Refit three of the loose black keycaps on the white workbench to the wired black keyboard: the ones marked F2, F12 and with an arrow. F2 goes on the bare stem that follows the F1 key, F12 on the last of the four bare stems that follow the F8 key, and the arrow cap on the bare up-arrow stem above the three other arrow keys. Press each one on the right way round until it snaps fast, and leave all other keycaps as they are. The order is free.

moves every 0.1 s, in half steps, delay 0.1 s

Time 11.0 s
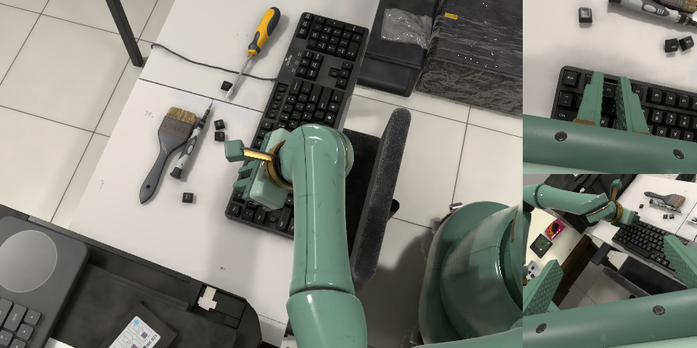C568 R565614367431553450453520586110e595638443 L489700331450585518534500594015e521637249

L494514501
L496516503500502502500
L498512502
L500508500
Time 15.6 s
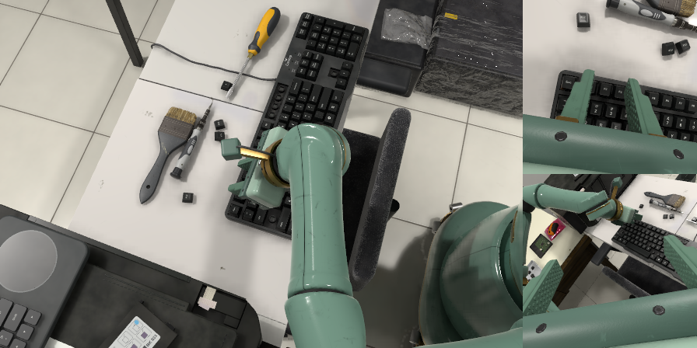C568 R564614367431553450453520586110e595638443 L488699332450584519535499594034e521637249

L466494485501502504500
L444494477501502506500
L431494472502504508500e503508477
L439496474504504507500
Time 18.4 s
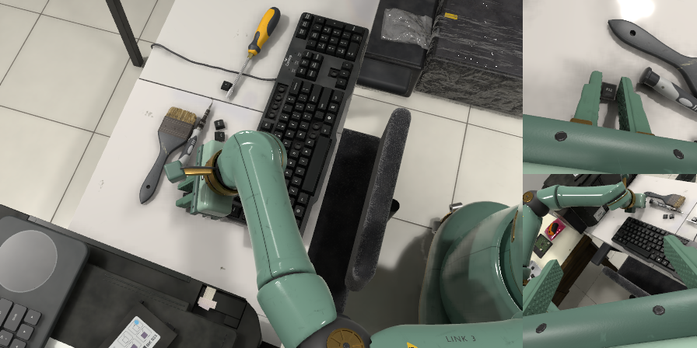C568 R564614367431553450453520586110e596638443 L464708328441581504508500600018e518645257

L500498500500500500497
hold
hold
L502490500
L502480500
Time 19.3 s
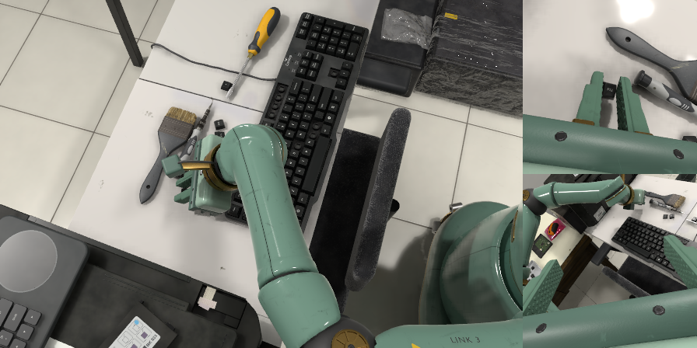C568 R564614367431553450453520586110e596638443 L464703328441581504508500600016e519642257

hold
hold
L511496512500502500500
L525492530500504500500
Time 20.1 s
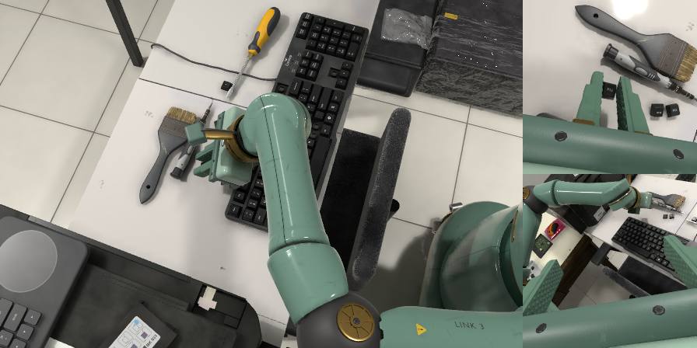C568 R564614367431553450453520586110e596638443 L474699340442581507513500599016e519640263

L571488587500512500500
L574490589500512500500
L574496589500514500500
L573502587502514500500
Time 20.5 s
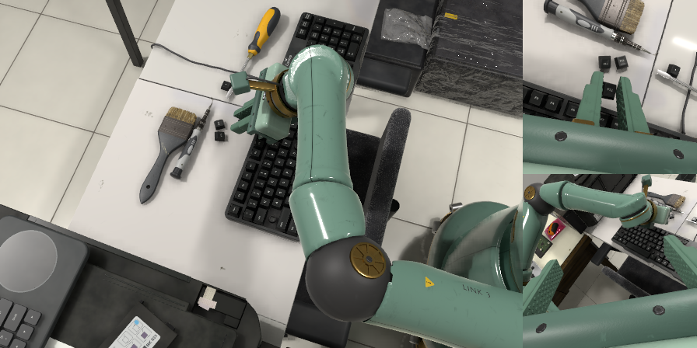C568 R564614367431553450453520586110e596638443 L490697359442581512522501598016e522637278

L571508583502514500500
L563512575500514500500
L547510558500512500500
L530508537500510500500
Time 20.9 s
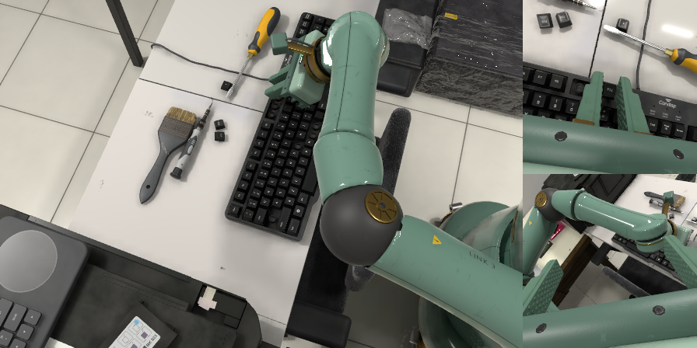C568 R564614367431553450453520586110e596638443 L503699374444581518530500595016e526638293

L516504517
hold
hold
hold
L498502500
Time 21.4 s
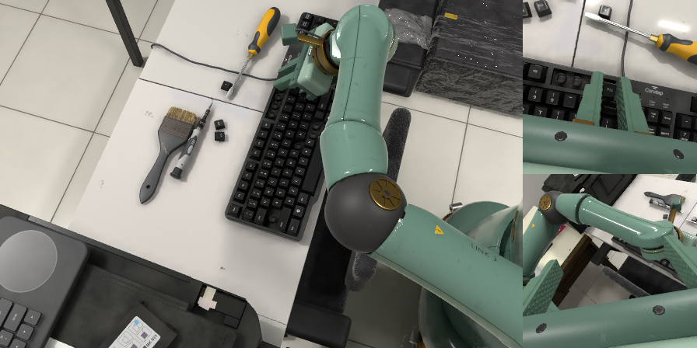C568 R564614367431553450453520586110e596638443 L507700379445581520534500594016e528639297

L496508501
L496512503
L496514503
L496514501
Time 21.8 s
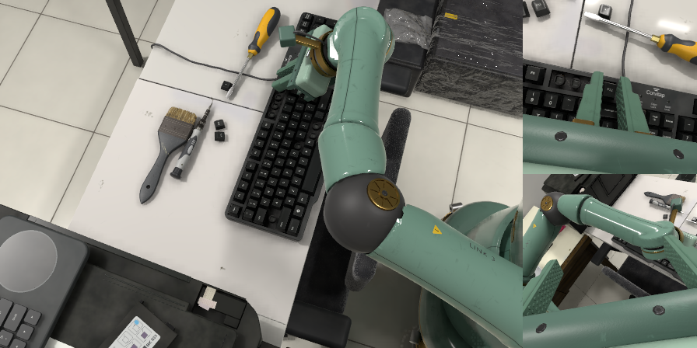C568 R564614367431553450453520586110e596638443 L506702380445581520534500594016e528640297

L498512500502500502500
L500508500
L502504500500500500500
hold
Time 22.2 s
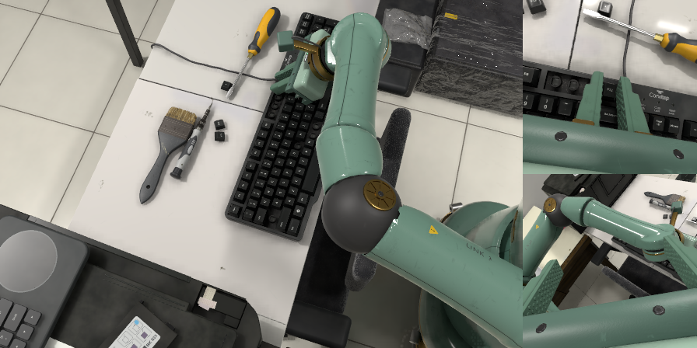C568 R564614367431553450453520586110e596638443 L505704380444581521534500594016e527642297

L502500500500500500506
hold
hold
hold
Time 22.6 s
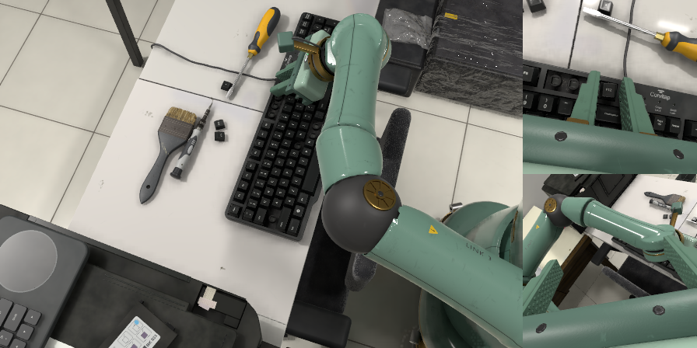C568 R564614367431553450453520586110e596638443 L506705380445581521534500594022e527643298

L500496500
L500490500
L502482500
L502484500
L502490500
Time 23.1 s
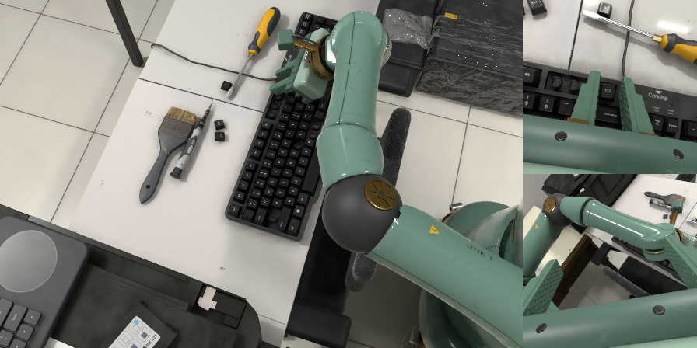C568 R564614367432553450453520586110e596638443 L506703380444581521534500594022e527642297

hold
hold
L500498498500500500497
hold
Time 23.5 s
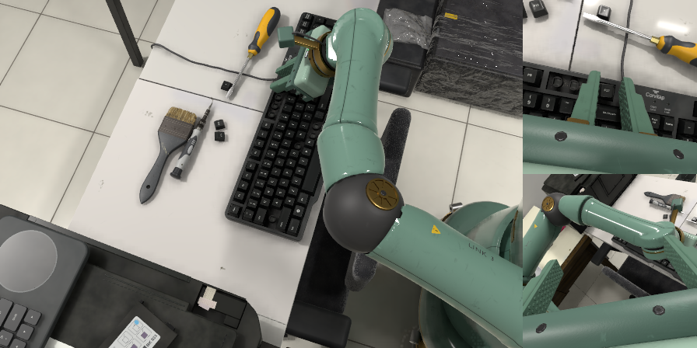C568 R564614367432553450453520586110e596638443 L506702380445581521534500594022e528641297

L502498500500500500497
hold
L502498500500500500497
hold
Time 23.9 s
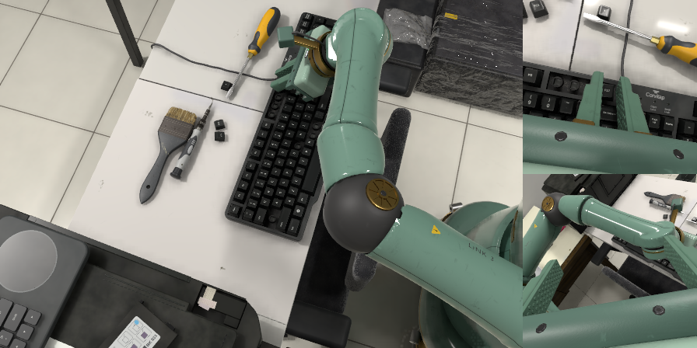C568 R564614367431553450453520586110e596638443 L506702380445581520534500594016e528641297

L500500500500500500497
hold
L502498500500500500497
hold
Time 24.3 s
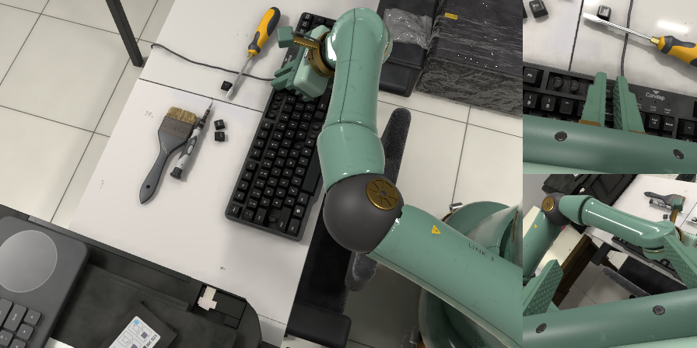C568 R564614367431553450453520586110e596638443 L506702380445581520534500594009e528641297

L502498498500500500497
L500504498
L500508500
L500510500
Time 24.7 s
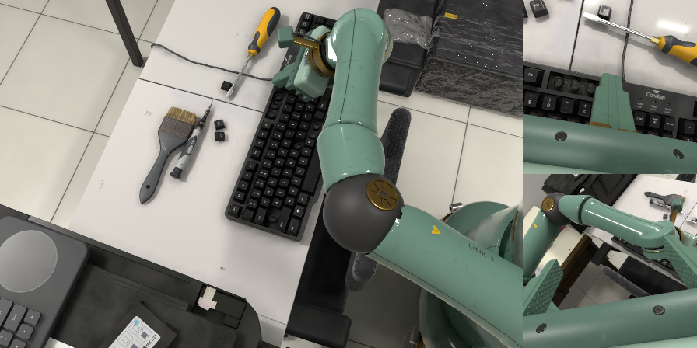C568 R565614367431553450453520586110e596638443 L506702380445581520534500594000e528641297

L502512500
L502510500
L502508500
hold
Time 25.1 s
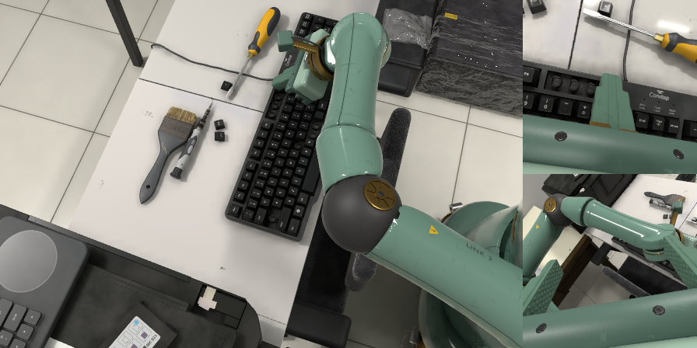C568 R565614367431553450453520586110e596638443 L506704380445581521534500594000e527642298

hold
L502496500
L502484500
L502474500
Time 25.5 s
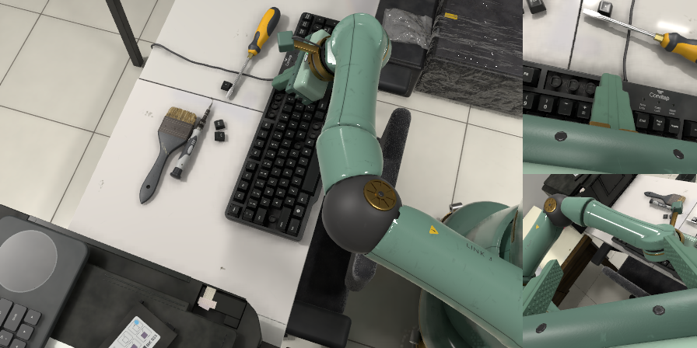C568 R564614367432553450453520586110e596638443 L506704380445581521534500594000e527642298

L502472500500500500534
L502478500
L500484498
L500490498
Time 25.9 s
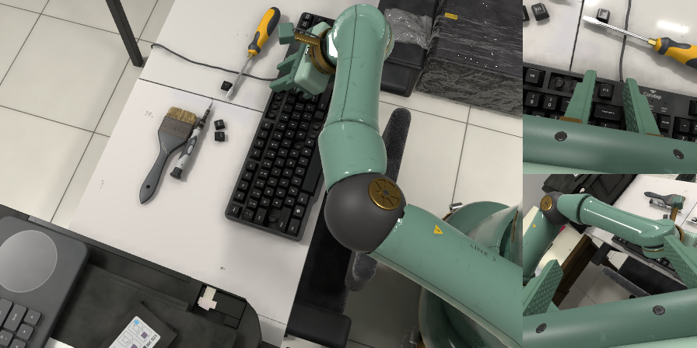C568 R565614367431553450453520586110e596638443 L506700380445581520534500594034e528640297

hold
hold
hold
L488498500500502502500
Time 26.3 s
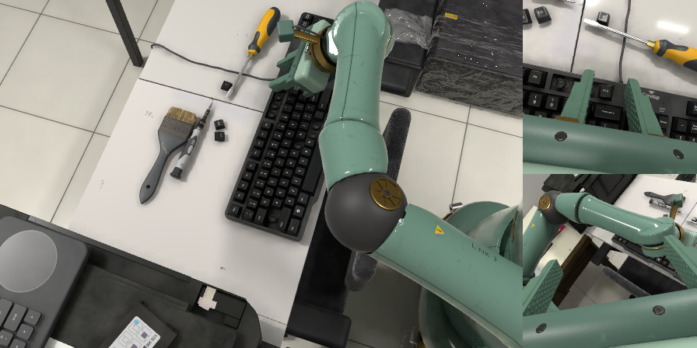C568 R564614367432553450453520586110e596638443 L506699380445581520534500594034e528639297

L472498502
L448500505500502502500
L430502506503504504500
L422506506503506505500
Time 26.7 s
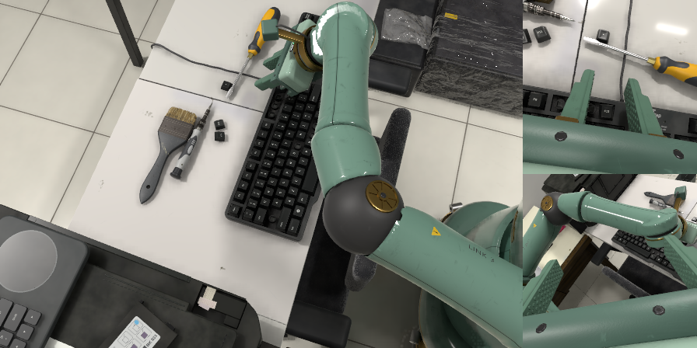C568 R565614367431553450453520586110e596638443 L497699381444580521536500593034e527640297

L426508505503506505500
L444506504503506505500
L462504502
L482502502
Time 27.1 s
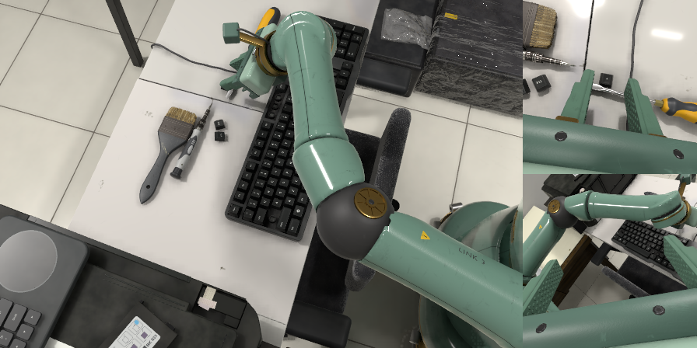C568 R564614367431553450453520586110e596638443 L484701382443578525539500592034e526646296

L494500501
L500498500500500502500
hold
L502498500500500500497
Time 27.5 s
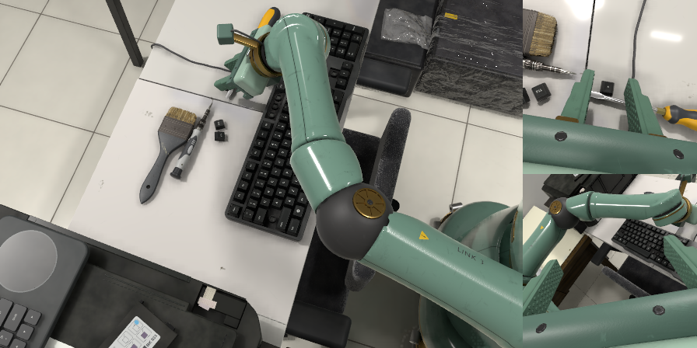C568 R565614367431553450453520586110e596638443 L482701382442578525540500592034e526647297

L500504500
L496510503500500498497
L495518503497498496500
L495524505497498496497
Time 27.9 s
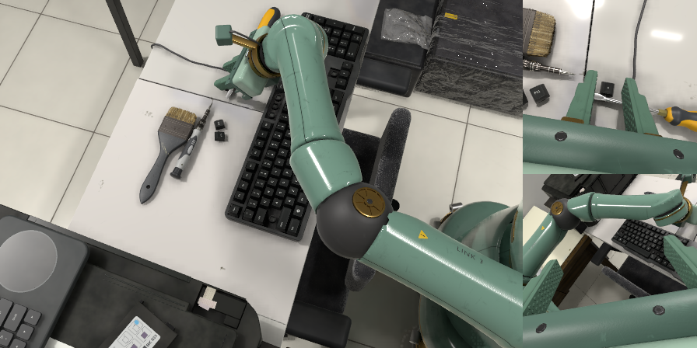C568 R564614367431553450453520586110e596638443 L481703383443578525540500592028e526648297

L499522504
L498518500
L500514498
L500508500
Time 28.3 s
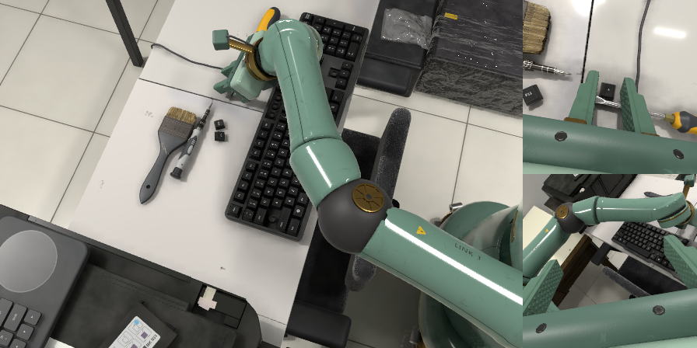C568 R564614367431553450453520586110e596638443 L480708383444579524539500592025e527651300

L500502500
hold
L502498500500500500497
hold
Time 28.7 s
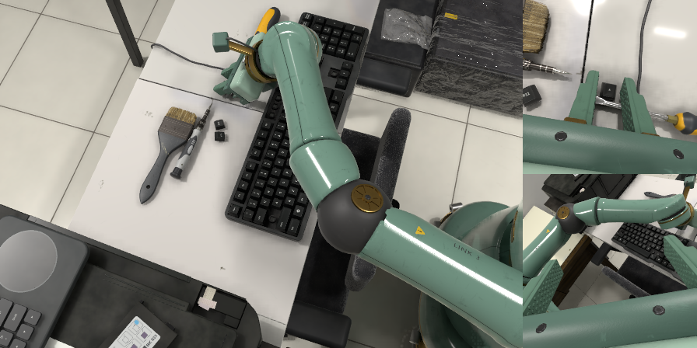C568 R565614367431553450453520586110e596638443 L480708383444579524539500592025e527652300

L502498500500500500497
hold
L500498500500500500497
hold
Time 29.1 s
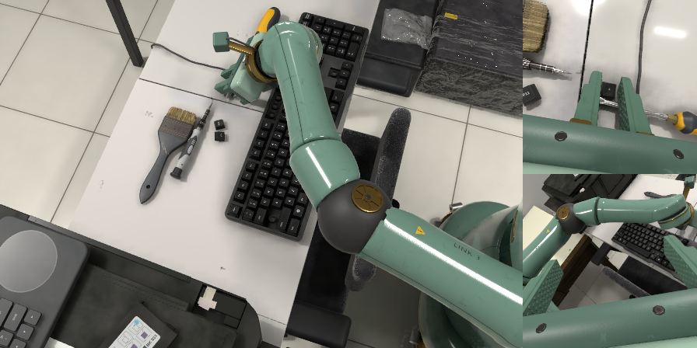C568 R564614367431553450453520586110e596638443 L480708383444579524539500592016e527652300

L502498500500500500497
hold
hold
L498492500
L494484501
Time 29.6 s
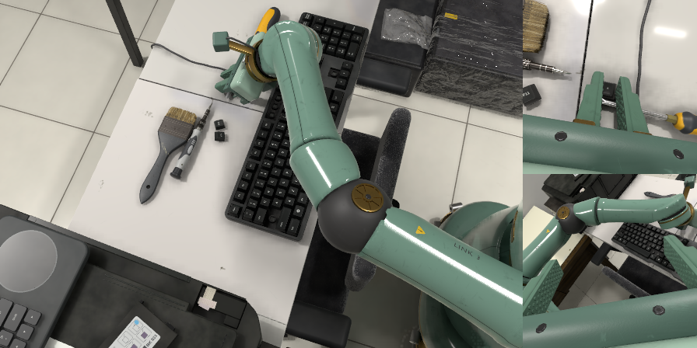C568 R564614367431553450453520586110e596638443 L480708383444579523539500592015e527652300

L496468501
L500458500
L502470500
hold
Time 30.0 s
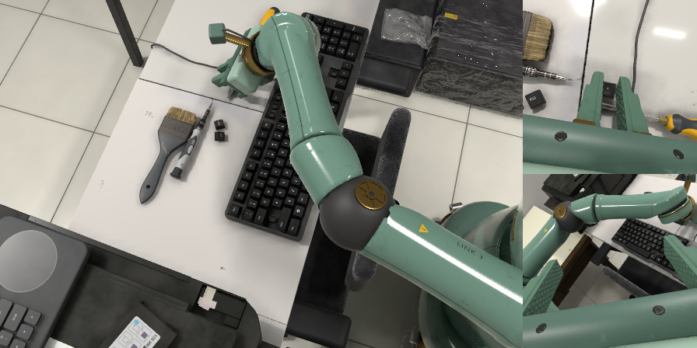C568 R564614367431553450453520586110e596638443 L479703384444579523539500592015e527649300

hold
hold
L518496500
L537492502
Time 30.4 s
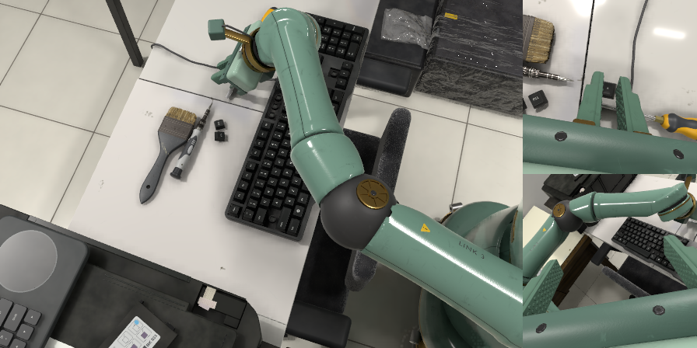C568 R564614367432553450453520586110e596638443 L479701384444579523539500592015e528648300

L562486503500498500500
L585482505
L599482506500496498500
L608484506
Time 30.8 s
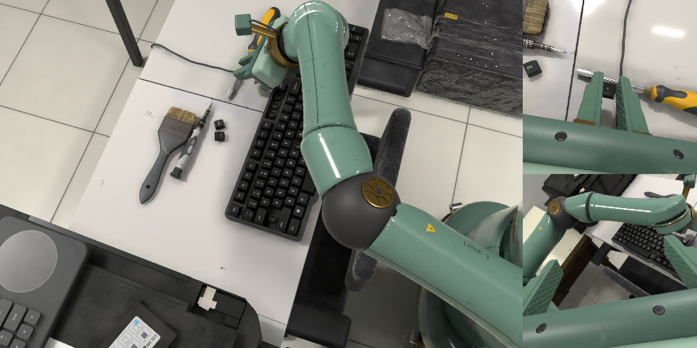C568 R564614367432553450453520586110e596638443 L492699384444579523539500592015e528644299

L612490507500496500500
L610496508
L604504507498496498500
L597512506
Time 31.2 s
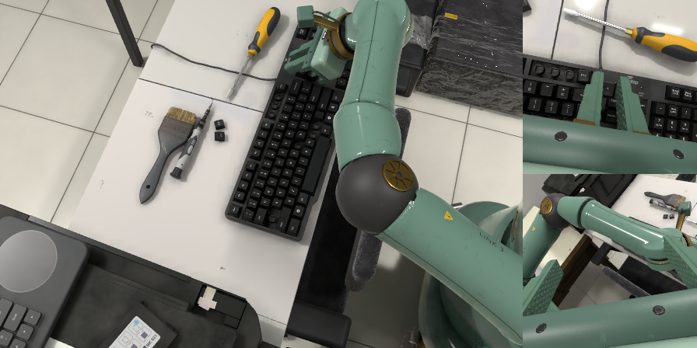C568 R565614367432553450453520586110e596638443 L515697386443579523536500593015e532637303

L573512505
L546510503500498500500
L523506501
hold
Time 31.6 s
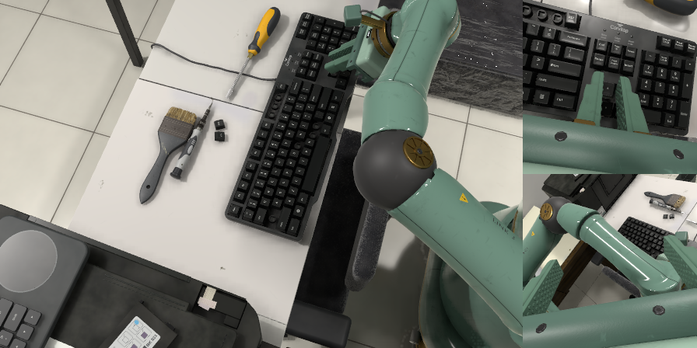C568 R565614367432553450453520586110e596638443 L531699387443579521534500594015e537636309

hold
hold
L500502500500500498497
L498506500
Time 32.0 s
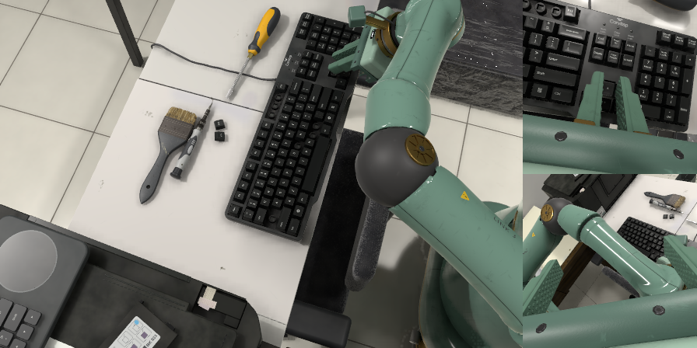C568 R564614367431553450453520586110e596638443 L531700387443579521534500594015e537636309

L496512501
L496516501
L498516502
L500512502
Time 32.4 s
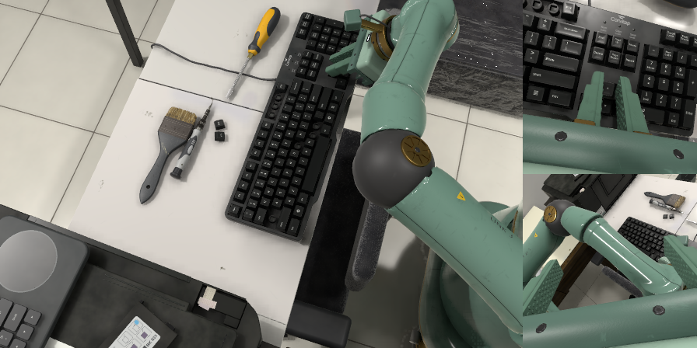C568 R564614367431553450453520586110e596638443 L530703387444580521534500594015e537638309

L500508500
L500504498
L500502498
L502500498500500502506
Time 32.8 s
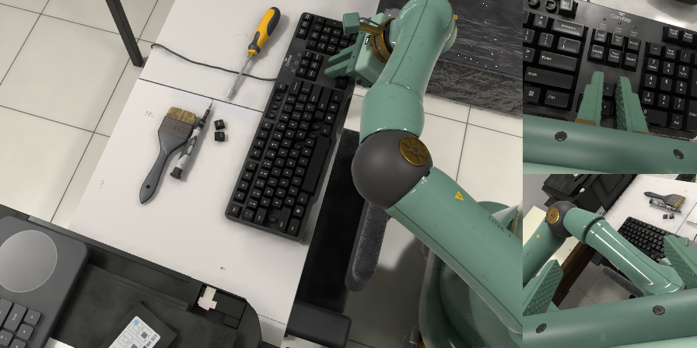C568 R565614367431553450453520586110e596638443 L530704388444580521534500594015e536640310

hold
L502498500
L500490500
L500484500
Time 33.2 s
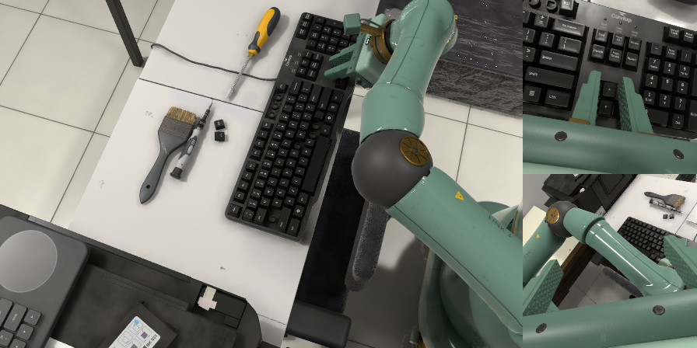C568 R564614367432553450453520586110e596638443 L530704387443579521534500594021e536639310

L500486500
L502490500
hold
hold
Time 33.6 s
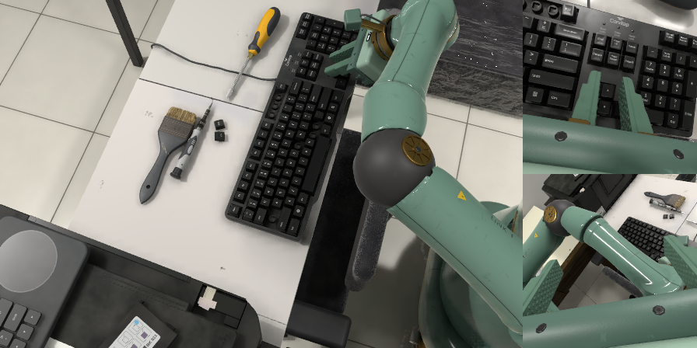C568 R564614367432553450453520586110e596638443 L530702387443579521534500594021e537638310

L500500500500500500497
hold
L502498500500500500497
L502498500500500500497
L502498500500500500497
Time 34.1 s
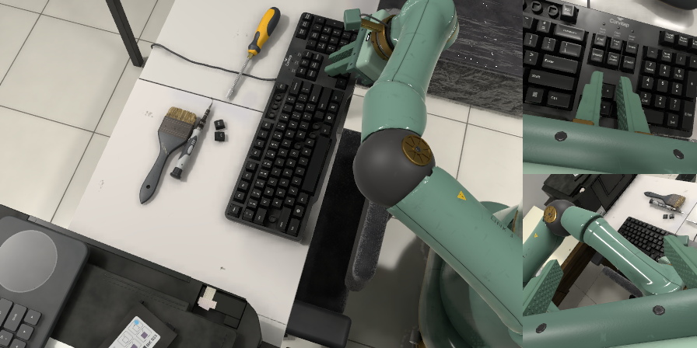C568 R564614367432553450453520586110e596638443 L530702387443580521534500594017e537638310

L500500500500500500497
L500498500500500500497
L502498500500500500497
hold
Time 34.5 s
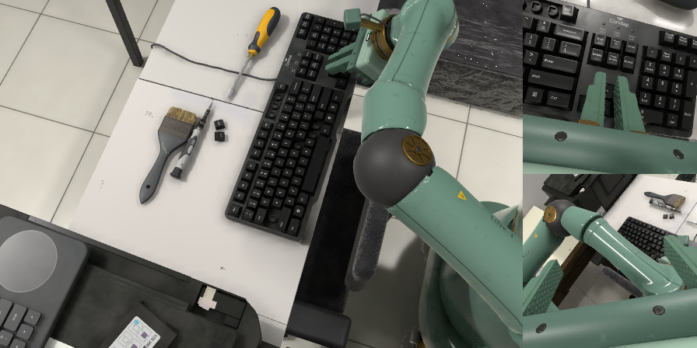C568 R564614367431553450453520586110e596638443 L530702388443580521534500594011e537638310

L500498500500500500497
hold
L502500498
L502500498
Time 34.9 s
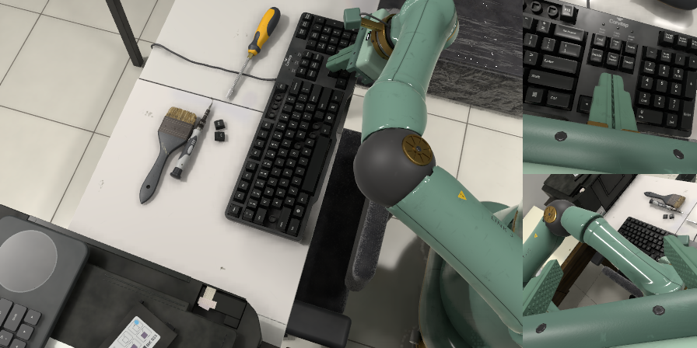C568 R564614367431553450453520586110e596638443 L530702388443580521534500594000e537638310

L500502500
L500506500
L502510500
L502512500
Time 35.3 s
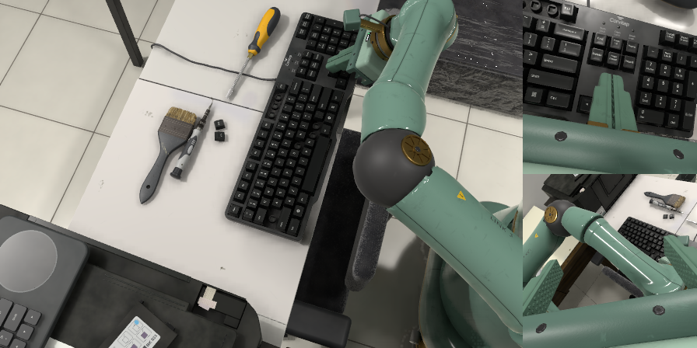C568 R565614367431553450453520586110e596638443 L530703388443580521534500594000e537639310

L502512500
L500510498
hold
L502506498
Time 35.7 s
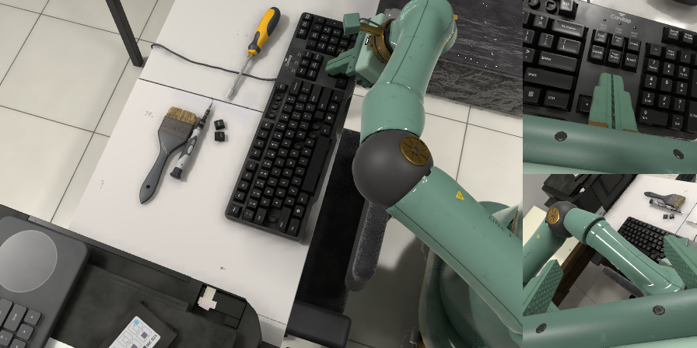C568 R565614367431553450453520586110e596638443 L530704388443579521534500594000e537640310

L502496500
L502484500
L502474500
L502474498500500500534
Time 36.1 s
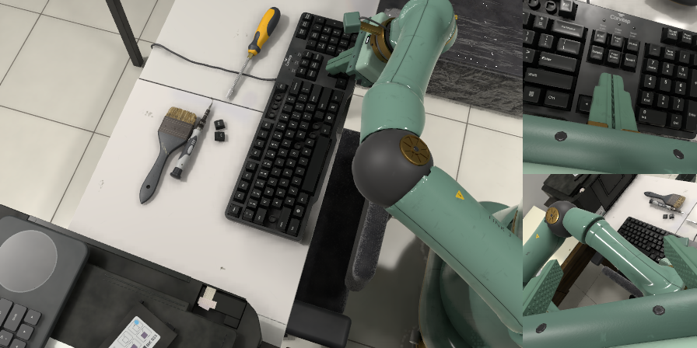C568 R564614368432553450453521586110e596638443 L530703388443580521534500594000e537639310

L500478500
L500484500
L500490500
hold
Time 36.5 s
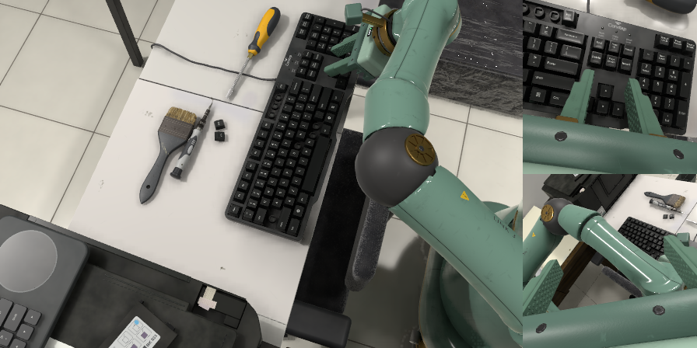C568 R564614367431553450453520586110e596638443 L530699388443580521534500594034e537636309

hold
hold
L502488491500500500526
L503476483
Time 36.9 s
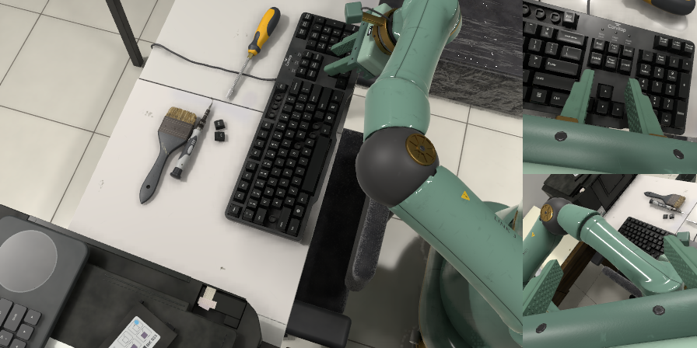C568 R564614367432553450453520586110e596638443 L530698388443580521534500594034e537636309

L502458471500500498500
L502444461
L500438453500500498500
L502436449
